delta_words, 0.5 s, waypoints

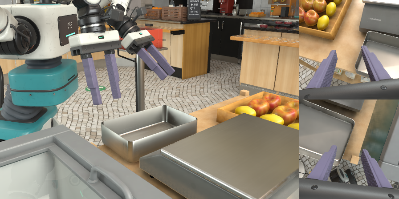R -112 247 740, 17 97 -16, -64 -1 -77, 56. L 55 236 950, 65 69 -31, -42 0 -91, 56. Camera 410, 0 33 95, 100 0 0

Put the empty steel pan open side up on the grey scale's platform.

R right 9 down 54 near 4 tipnear 3 cw 13 tipright 4 L right 1 down 64 near 15 tipnear 5 cw 28 tipright 6
